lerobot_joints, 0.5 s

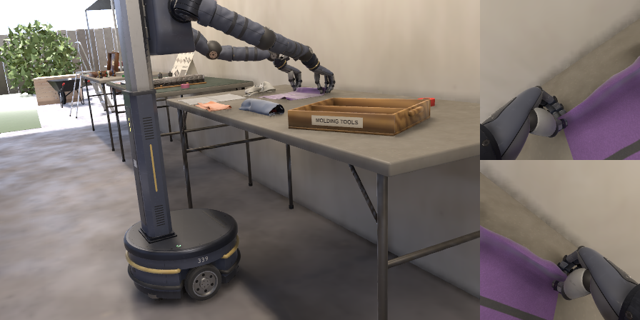R joints 62 10 -70 37 40 -39 38, 759 -124 821, 7 5 -100, 100 1 7, 10, tips 15 35 124, 21 60 126, 4 60 125, -12 60 121, -28 60 109. L joints 54 2 -37 37 15 -45 27, 758 111 822, 8 -5 -100, -100 -1 -8, 4, tips 15 -38 125, 21 -56 125, 4 -57 125, -12 -57 122, -28 -57 109. Torso joints 736. Base. Camera -622 -1959 1086, 43 87 -25, 89 -46 -8
{"right_j1.pos": 62.2, "right_j2.pos": 9.9, "right_j3.pos": -70.2, "right_j4.pos": 36.8, "right_j5.pos": 40.0, "right_j6.pos": -39.2, "right_j7.pos": 38.3, "right_grip.pos": 10, "right_thumb_x.pos": 14.9, "right_thumb_y.pos": 34.8, "right_thumb_z.pos": 124.2, "right_index_x.pos": 21.2, "right_index_y.pos": 59.5, "right_index_z.pos": 125.5, "right_middle_x.pos": 4.3, "right_middle_y.pos": 59.8, "right_middle_z.pos": 125.2, "right_ring_x.pos": -12.3, "right_ring_y.pos": 60.0, "right_ring_z.pos": 121.5, "right_little_x.pos": -28.0, "right_little_y.pos": 60.2, "right_little_z.pos": 109.3, "left_j1.pos": 53.6, "left_j2.pos": 2.3, "left_j3.pos": -36.5, "left_j4.pos": 37.1, "left_j5.pos": 15.1, "left_j6.pos": -45.3, "left_j7.pos": 27.1, "left_grip.pos": 4, "left_thumb_x.pos": 14.7, "left_thumb_y.pos": -37.6, "left_thumb_z.pos": 124.7, "left_index_x.pos": 21.2, "left_index_y.pos": -56.4, "left_index_z.pos": 125.5, "left_middle_x.pos": 3.8, "left_middle_y.pos": -56.8, "left_middle_z.pos": 125.3, "left_ring_x.pos": -12.4, "left_ring_y.pos": -56.5, "left_ring_z.pos": 121.9, "left_little_x.pos": -28.1, "left_little_y.pos": -56.9, "left_little_z.pos": 109.5, "t1.pos": 736.2, "forward.pos": 0.0, "left.pos": 0.0, "turn_left.pos": 0.0}

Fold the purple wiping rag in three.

{"right_j1.pos": 62.1, "right_j2.pos": 7.4, "right_j3.pos": -70.5, "right_j4.pos": 31.2, "right_j5.pos": 33.8, "right_j6.pos": -30.8, "right_j7.pos": 41.9, "right_grip.pos": 33, "right_thumb_x.pos": 14.8, "right_thumb_y.pos": 23.9, "right_thumb_z.pos": 124.4, "right_index_x.pos": 21.1, "right_index_y.pos": 69.6, "right_index_z.pos": 125.5, "right_middle_x.pos": 4.3, "right_middle_y.pos": 69.6, "right_middle_z.pos": 125.2, "right_ring_x.pos": -12.3, "right_ring_y.pos": 69.4, "right_ring_z.pos": 121.5, "right_little_x.pos": -27.5, "right_little_y.pos": 72.3, "right_little_z.pos": 109.3, "left_j1.pos": 54.4, "left_j2.pos": 1.1, "left_j3.pos": -36.9, "left_j4.pos": 32.3, "left_j5.pos": 10.9, "left_j6.pos": -35.7, "left_j7.pos": 30.1, "left_grip.pos": 28, "left_thumb_x.pos": 15.3, "left_thumb_y.pos": -26.8, "left_thumb_z.pos": 124.7, "left_index_x.pos": 21.2, "left_index_y.pos": -66.3, "left_index_z.pos": 125.3, "left_middle_x.pos": 3.7, "left_middle_y.pos": -66.4, "left_middle_z.pos": 125.1, "left_ring_x.pos": -12.5, "left_ring_y.pos": -66.8, "left_ring_z.pos": 121.7, "left_little_x.pos": -27.9, "left_little_y.pos": -69.0, "left_little_z.pos": 109.5, "t1.pos": 736.2, "forward.pos": 0.3, "left.pos": 0.0, "turn_left.pos": 0.0}
